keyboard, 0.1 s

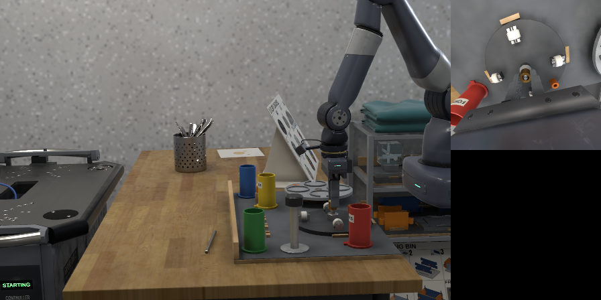R 268 460 1662, 0 100 0, -2 0 100, 21. Base. Camera 534, -1 19 98, 100 3 0

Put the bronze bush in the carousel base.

> f3 x4
